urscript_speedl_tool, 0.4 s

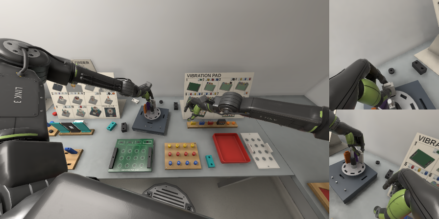R 120 449 361, -41 91 -7, -18 0 98, 28, tips 15 17 124, 15 77 125, 6 43 74, -10 40 66, -21 39 59. L -80 490 504, 38 93 -3, -10 1 -99, 0, tips 16 -36 124, 17 -55 125, 7 -45 63, -10 -43 55, -22 -42 51. Base. Camera 613, 0 75 66, 100 0 0

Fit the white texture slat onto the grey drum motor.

speedl(in_tool([0.000, 0.000, 0.000, 0.00, 0.00, 0.00]), a=5) # right
rq_move(181) # right
set_thumb([0.000, 0.000, 0.000]) # right
set_index([0.000, 0.000, 0.000]) # right
set_middle([0.000, 0.000, 0.000]) # right
set_ring([0.000, 0.000, 0.000]) # right
set_little([0.000, 0.000, 0.000]) # right
speedl(in_tool([-0.003, 0.000, 0.013, 0.00, 0.00, 0.00]), a=5) # left
rq_move(254) # left
set_thumb([0.000, 0.000, 0.000]) # left
set_index([0.000, 0.000, 0.000]) # left
set_middle([0.000, 0.000, 0.000]) # left
set_ring([0.000, 0.000, 0.000]) # left
set_little([0.000, 0.000, 0.000]) # left
set_base([0.000, 0.000, 0.000])
